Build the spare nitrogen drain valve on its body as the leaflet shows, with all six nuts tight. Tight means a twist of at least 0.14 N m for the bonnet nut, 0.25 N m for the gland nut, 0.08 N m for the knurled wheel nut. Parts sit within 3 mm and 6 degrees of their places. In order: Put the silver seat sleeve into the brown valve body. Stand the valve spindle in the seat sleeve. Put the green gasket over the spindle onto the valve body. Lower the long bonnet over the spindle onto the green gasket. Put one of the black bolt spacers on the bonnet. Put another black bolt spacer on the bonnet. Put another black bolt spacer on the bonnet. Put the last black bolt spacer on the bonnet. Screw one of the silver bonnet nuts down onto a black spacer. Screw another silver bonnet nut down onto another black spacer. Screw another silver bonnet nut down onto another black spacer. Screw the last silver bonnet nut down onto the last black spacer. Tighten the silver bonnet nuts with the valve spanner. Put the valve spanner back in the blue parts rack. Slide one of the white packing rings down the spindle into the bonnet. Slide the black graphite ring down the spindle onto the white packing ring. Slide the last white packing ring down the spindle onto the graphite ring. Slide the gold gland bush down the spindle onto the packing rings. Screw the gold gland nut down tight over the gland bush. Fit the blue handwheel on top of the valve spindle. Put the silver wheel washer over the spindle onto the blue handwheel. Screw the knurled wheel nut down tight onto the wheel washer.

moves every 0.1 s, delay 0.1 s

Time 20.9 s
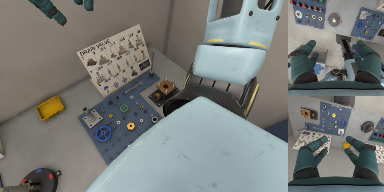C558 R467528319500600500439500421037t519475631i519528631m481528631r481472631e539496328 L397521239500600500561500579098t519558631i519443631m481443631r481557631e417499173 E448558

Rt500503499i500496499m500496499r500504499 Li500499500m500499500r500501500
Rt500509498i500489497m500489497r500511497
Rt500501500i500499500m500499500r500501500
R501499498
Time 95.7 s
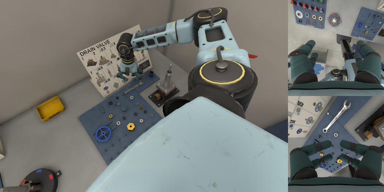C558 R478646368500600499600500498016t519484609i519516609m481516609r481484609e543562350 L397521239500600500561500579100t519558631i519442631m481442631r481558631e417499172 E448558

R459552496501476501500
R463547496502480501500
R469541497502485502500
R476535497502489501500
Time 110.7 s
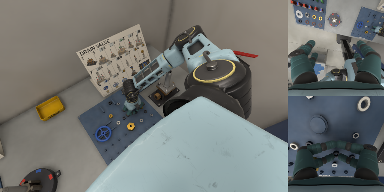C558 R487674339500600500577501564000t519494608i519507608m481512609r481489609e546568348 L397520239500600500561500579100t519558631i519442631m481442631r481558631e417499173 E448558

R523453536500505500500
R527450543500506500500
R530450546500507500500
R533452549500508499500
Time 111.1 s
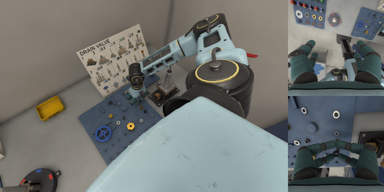C558 R495658352499600500581501559000t519494608i519507609m481512609r481489609e560558346 L397520239500600500561500579100t519558631i519442631m481442631r481558631e417499173 E448558

R535455550500509499500
R539462550499509499500
R543470548499508500500
R548480542500507500500
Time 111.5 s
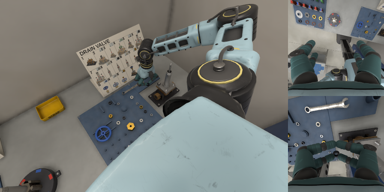C558 R507643370499600499586501550000t519494608i519507609m481512609r481489609e570551341 L397520239500600500561500579100t519558631i519442631m481442631r481558631e417499173 E448558

R551490535500506499500i500499499
R549500527500505499500t500500499
R544508520500504499500t500500499
R535514513t500501500
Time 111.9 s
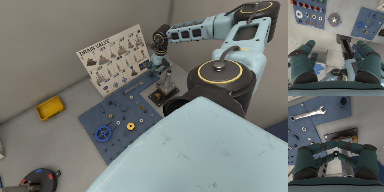C558 R524640382499600498590501544000t519494608i519507609m481512609r481489609e575549338 L397520239500600500561500579100t519558631i519442631m481442631r481558631e416499173 E448558

R524518507501502500500t500501500
R513518503i500498499
R506515500
R501510499
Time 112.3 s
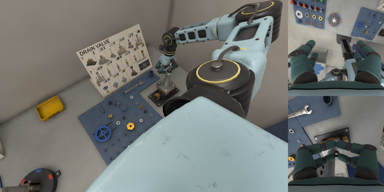C558 R532646385499600499591501542000t519494608i519507608m481512609r481489609e575549338 L397520239500600500561500579100t519558631i519442631m481442631r481558631e416499173 E448558

R500506498
hold
hold
hold
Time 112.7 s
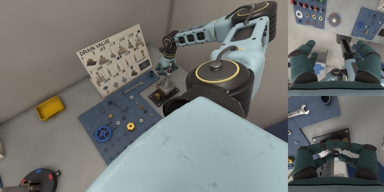C558 R532649385500600499591501542000t519494608i519507608m481512609r481489609e574550338 L397520239500600500561500579100t519558631i519442631m481442631r481558631e417499173 E448558

hold
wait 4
R500503498
R500508498
R500511498
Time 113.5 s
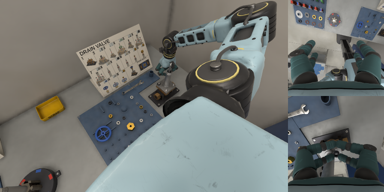C558 R532650385499600499591501542000t519494608i519507608m481512609r481489609e574550339 L397520239500600500561500579100t519558631i519442631m481442631r481558631e416499173 E448558

R500510499
R500509499
R500509499
R500509498
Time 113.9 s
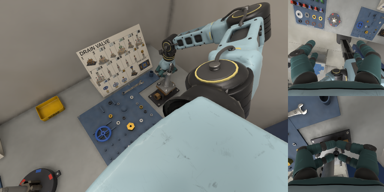C558 R532654385499600499591501542000t519494608i519507608m481512609r481489609e572551340 L397520239500600500561500579100t519558631i519442631m481442631r481558631e417499173 E448558

R500507498t500501500
hold
hold
hold
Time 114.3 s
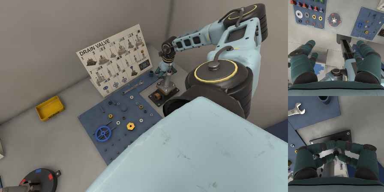C558 R532656385499600499591501542000t519494609i519507609m481512609r481489609e571552340 L397520239500600500561500579100t519558631i519442631m481442631r481558631e417499173 E448558

R500498499r500504498
R500495499t500499500i500500499m500498499r500502499
R500488499t500494500i500505500m500501499r500498499
R499481498t500491500i500509500m500504499r500495499
R494476498t500491501m500504500
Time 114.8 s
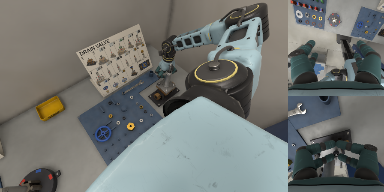C558 R532653385499600499591501542005t519489609i519510609m481513609r481487609e573551339 L397520239500600500561500579100t519558631i519442631m481442631r481558631e417499173 E448558

R486475497t500495500r500496500
R474478495500503500500
R463483493500507500500
R457491489500510500500
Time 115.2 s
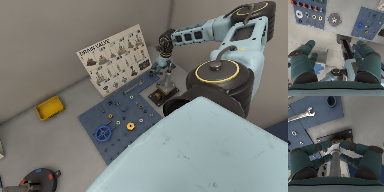C558 R524645384499600500592501539015t519484609i519516609m481516609r481484609e572550340 L397520239500600500561500579100t519558631i519442631m481442631r481558631e416499173 E448558

R457499485500513500500
R462509477500515500500
R467517469500517500500
R474525459500519500500
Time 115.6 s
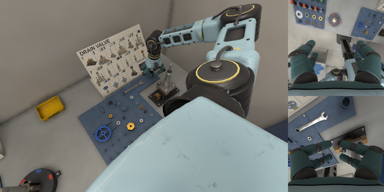C558 R510647377500600500598500522016t519484609i519516609m481516609r481484609e567553343 L397520239500600500561500579100t519558631i519442631m481442631r481558631e417499172 E448558

R480531450500522501500
R487536445500524501500
R491537443500524500500
R495535448500521500500
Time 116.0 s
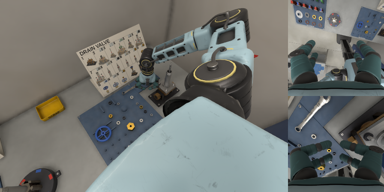C558 R504659359500600500600500494016t519484609i519516609m481516609r481484609e563558344 L397520239500600500561500579100t519558631i519442631m481442631r481558631e417499173 E448558

R498532453500517500500
R500528462500513501500
R501524469500509501500
R501519480500506500500e490509502
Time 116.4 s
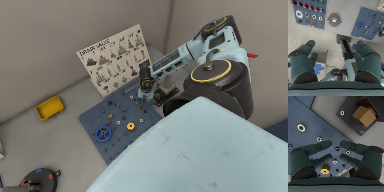C558 R504670345500600500597500476016t519484609i519516609m481516609r481484609e560563345 L397520239500600500561500579100t519558631i519442631m481442631r481558631e417499173 E448558

R501514487
R500508494
R501505496
hold
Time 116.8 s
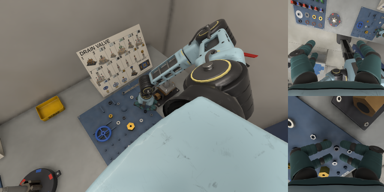C558 R504674342500600500597500474016t519484609i519516609m481516609r481484609e558565345 L397520239500600500561500579100t519558631i519442631m481442631r481558631e417499173 E448558

hold
hold
R501507499
R501514498
R501517498
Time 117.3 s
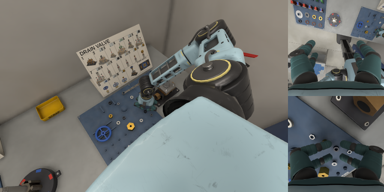C558 R504676342500600500597500474016t519484609i519516609m481516609r481484609e557567345 L397520239500600500561500579100t519558631i519442631m481442631r481558631e417499173 E448558

R501513499
R500508499
hold
hold
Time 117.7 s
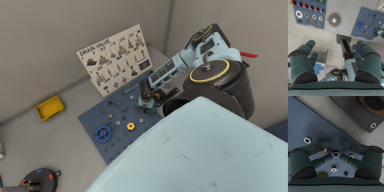C558 R504681341500600500597500474016t519484609i519516609m481516609r481484609e555569345 L397520239500600500561500579100t519558631i519442631m481442631r481558631e417499173 E448558

R501499499
hold
Rt500505500i500495500m500495500r500505500
hold
Rm500495500r500505500
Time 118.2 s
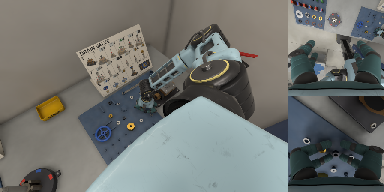C558 R504681342500600500597500474012t519486609i519514609m481514609r481485609e555569345 L397520239500600500561500579100t519558631i519442631m481442631r481558631e417499173 E448558

Rt500505500i500495500
Rt500505500i500495500m500501500r500499500
Rt500505500m500501500
Rt500505500i500495500
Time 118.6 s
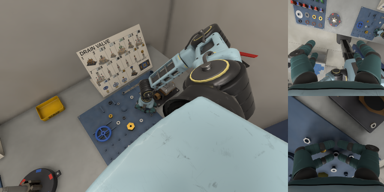C558 R504681342500600500597500474000t519492609i519509609m481512609r481488609e555569345 L397520239500600500561500579100t519558631i519442631m481442631r481558631e417499173 E448558

Rt500500499i500499500m500498500r500502500
Rt500501499i500497498m500495498r500505498
Ri500498498m500496499r500504499
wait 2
R501491499
R503481499r500504498
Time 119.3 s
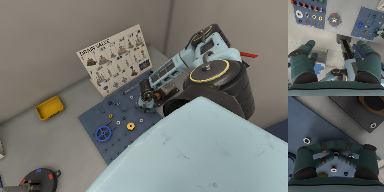C558 R504681342500600500597500474000t519494609i519507609m481511609r481488609e555568345 L397520239500600500561500579100t519558631i519442631m481442631r481558631e417499173 E448558

R510468499500503500500
R519461497500506500500
R531453497500512500500
R541448497500518500500
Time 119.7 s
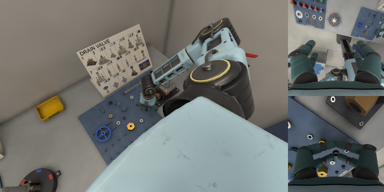C558 R509669341500600500595500470000t519494609i519507609m481511610r481488609e566559343 L397520239500600500561500579100t519558631i519442631m481442631r481558631e417499172 E448558

R550447498500523500500
R554448501500526500500e551450460
R557451507499528500500e546454452
R557455513499529500500
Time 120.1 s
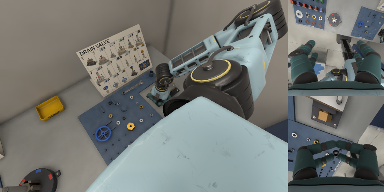C558 R526651342500600501583501445000t519494609i519507609m481512610r481488609e583542330 L397520239500600500561500579100t519558631i519442631m481442631r481558631e416499173 E448558

R556461521499528500500
R553467528499526500500
R544476535500523499500
R534485538500519499500
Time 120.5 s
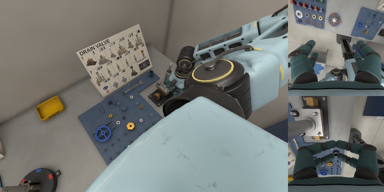C558 R545637350499600500560501420000t519494609i519507609m481512610r481488609e591531316 L396520239500600500561500579100t519558631i519442631m481442631r481558631e416499173 E448558

R520493539500515499500e500507504
R509500539500511500500
R499509535500508500500
R493517529501505500500
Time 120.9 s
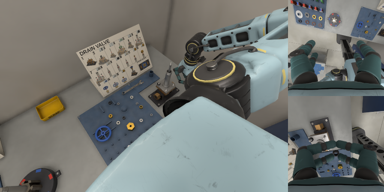C558 R551635364500600500545500411000t519494609i519507609m481512610r481488609e590534319 L396520239500600500561500579100t519558631i519442631m481442631r481558631e416499173 E448558

R491524520
R492527512
R496524505
R499518500
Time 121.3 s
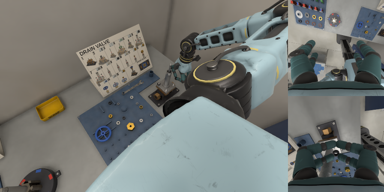C558 R549644371500600499542500409000t519494609i519507609m481512610r481488609e586540327 L397520239500600500561500579100t519558631i519442631m481442631r481558631e416499173 E448558

R500511498
R500506498
hold
R500501499
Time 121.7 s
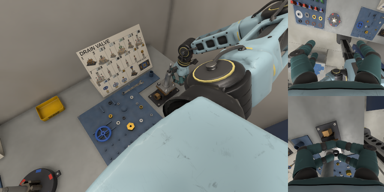C558 R548648371500600500542500409000t519494609i519507609m481512610r481488609e585541329 L397520239500600500561500579100t519558631i519442631m481442631r481558631e416499173 E448558

hold
hold
hold
R499504498
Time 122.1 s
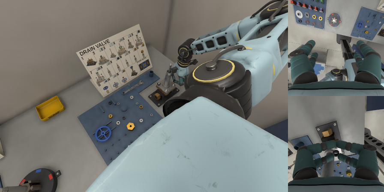C558 R548649371500600500542500409000t519494609i519507609m481512610r481488609e585541329 L397520239500600500561500579100t519558631i519442631m481442631r481558631e416499173 E448558

R499508499
R499511499
R500510499
R500510499
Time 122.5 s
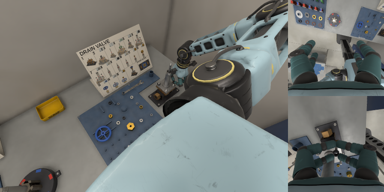C558 R548652371500600500542500409000t519494609i519507609m481512610r481488609e583542331 L397520239500600500561500579100t519558631i519442631m481442631r481558631e416499173 E448558

R500510499
R500508499
R500506499r500503498
R500503499
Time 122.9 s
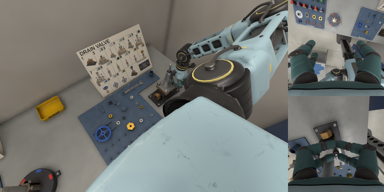C558 R548655372500600500542500409000t519494609i519507609m481512610r481488609e582544332 L397520239500600500561500579100t519558631i519442631m481442631r481558631e416499173 E448558

hold
hold
hold
R500498499t500500499i500499499
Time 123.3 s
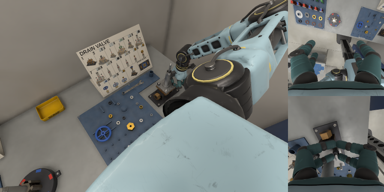C558 R548656372500600500542500409000t519494609i519507609m481512610r481488609e581544332 L397520239500600500561500579100t519558631i519442631m481442631r481558631e416499173 E448558

R500496499t500496500i500503500m500500498r500500499
R501488499t500492500i500508500m500503499r500497499
R501479497t500491501i500509501m500504499r500495500
R504470492500502500500m500504500e515488482
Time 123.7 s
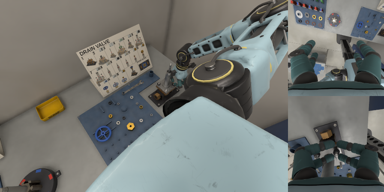C558 R548652371500600500542501409009t519487609i519512609m481513609r481486609e583542330 L397520239500600500561500579100t519558631i519442631m481442631r481558631e416499173 E448558

R508466484500505500500i500504500
R511465474500510500500t500499500r500499500
R511467465500513500500
R504474461499514500500
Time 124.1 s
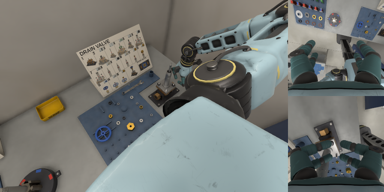C558 R551641364500600501533501406016t519484609i519516609m481516609r481484609e590535320 L397520239500600500561500579100t519558631i519442631m481442631r481558631e416499173 E448558

R496482460499515500500
R483491461499517500500
R472498462499519500500e501500498
R458507463499523501500
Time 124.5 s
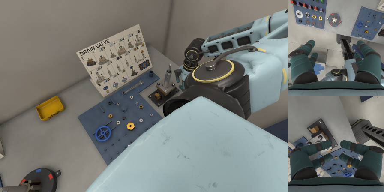C558 R547636351501600501514501401016t519484609i519516609m481516609r481484609e592531315 L396520239500600500561500579100t519558631i519442631m481442631r481558631e416499173 E448558

R447513464499527501500
R440519466499531501500
R436522469499533500500
R435525472500533500500
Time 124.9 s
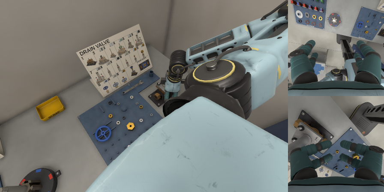C558 R527642339501600500478500402016t519484609i519516609m481516609r481484609e585540328 L396520239500600500561500579100t519558631i519442631m481442631r481558631e416499173 E448558

R435527475500532501500
R436530477500531501500
R436531479500530501500
R438533480500527501500
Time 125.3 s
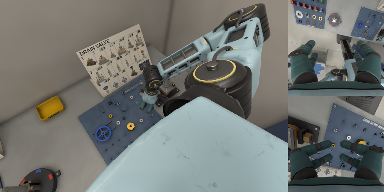C558 R504653331501600500443501418016t519484609i519516609m481516609r481484609e566556343 L397520239500600500561500579100t519558631i519442631m481442631r481558631e417499173 E448558

R440533482500524501500e435540517
R446533484500518501500e440533510
R453531488500512501500e447529503
R463529491
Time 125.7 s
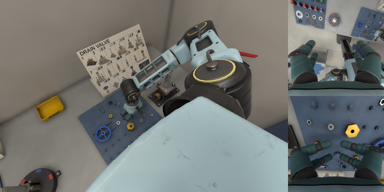C558 R484665325501600500425501434016t519484609i519516609m481516609r481484609e544570348 L397520239500600500561500579100t519558631i519442631m481442631r481558631e417499173 E448558

R472526493500503501500
R482520495
R491515497
R496509499
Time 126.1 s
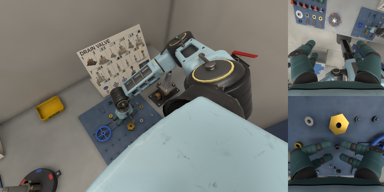C558 R476673323501600500423500436016t519484609i519516609m481516609r481484609e535576346 L397520239500600500561500579100t519558631i519442631m481442631r481558631e417499173 E448558

R499506500
hold
hold
hold
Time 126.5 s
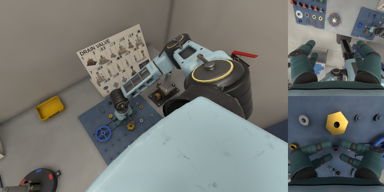C558 R475675323500600500423500436016t519484609i519516609m481516609r481484609e534577346 L397520239500600500561500579100t519558631i519442631m481442631r481558631e417499173 E448558

hold
hold
hold
R502500500
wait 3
R501507499
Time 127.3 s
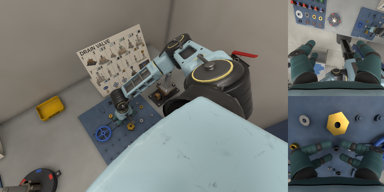C558 R475675324500600500423500436016t519484609i519516609m481516609r481484609e535577346 L397520239500600500561500579100t519558631i519442631m481442631r481558631e417499173 E448558

R502513499
R502516499
R501513500
R501508499
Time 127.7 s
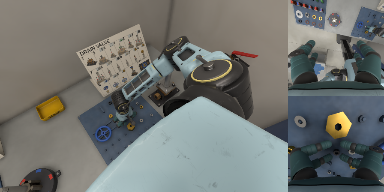C558 R476680324501600500423500436016t519484609i519516609m481516609r481484609e534579345 L397520239500600500561500579100t519558631i519442631m481442631r481558631e417499173 E448558

hold
hold
hold
Rt500505500i500495500m500495500r500505500
hold
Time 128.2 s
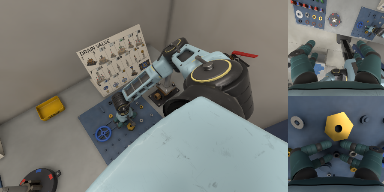C558 R476681323500600500423500436015t519485609i519516609m481516609r481484609e533580344 L397520239500600500561500579100t519558631i519442631m481442631r481558631e417499173 E448558

Rt500505500m500495500r500505500
Rt500505500i500495500m500495500r500505500
Rt500505500i500495500m500501500r500499500
Rt500505500i500495500m500501500r500499500
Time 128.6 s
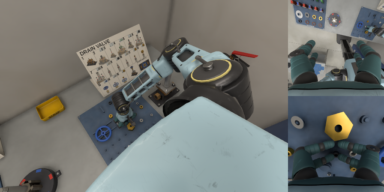C558 R476680324500600500423500436002t519491609i519510609m481512610r481488610e533580345 L397520239500600500561500579100t519558631i519442631m481442631r481558631e417499173 E448558

Rt500505499i500495500
Rt500501499i500499499m500498499r500502499
Rt500502498i500497498m500495498r500505498
Rt500501499i500498498
Rm500496499
hold
Rt500501499r500504498
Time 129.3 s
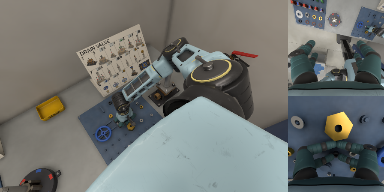C558 R476680324500600500423500436000t519494609i519507609m481511609r481488609e533580345 L397520239500600500561500579100t519558631i519442631m481442631r481558631e417499173 E448558

Rm500496498
R501499500
R501492500
R503482500
R509472503
R518465506
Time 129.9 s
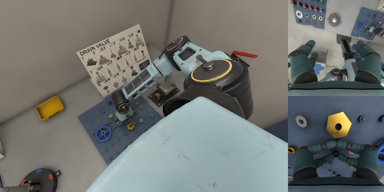C558 R477675324500600500423500436000t519494609i519507609m481511610r481488609e536577346 L397520239500600500561500579100t519558631i519442631m481442631r481558631e417499173 E448558

R530459511500503500500
R540456516500506500500
R549456520500509499500
R554457523500511499500
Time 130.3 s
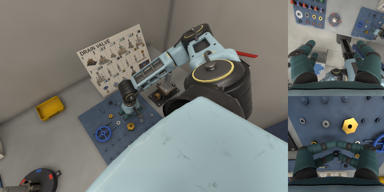C558 R489660329500600500420500440000t519494609i519507609m481511610r481488609e552566347 L397520239500600500561500579100t519558631i519442631m481442631r481558631e417499173 E448558

R557459524500512499500
R558461526500512499500
R558464527500511499500
R557468528499510499500e550465464
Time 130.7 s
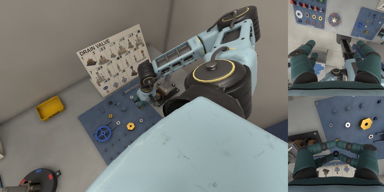C558 R509646338500600500412500452000t519494609i519507609m481511610r481488609e573550339 L397520239500600500561500579100t519558631i519442631m481442631r481558631e417499173 E448558

R554476529e541470464
R551485529e531477468
R545496528500501499500e520485477
R538505526e510492487
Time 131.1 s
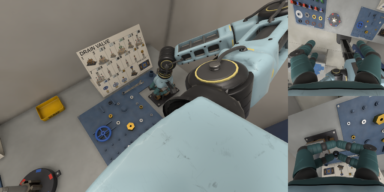C558 R527640349500600499410500457000t519494609i519507609m481511610r481488609e585541328 L397520239500600500561500579100t519558631i519442631m481442631r481558631e416499173 E448558

R528513521
R519517515
R510517508
R504514503
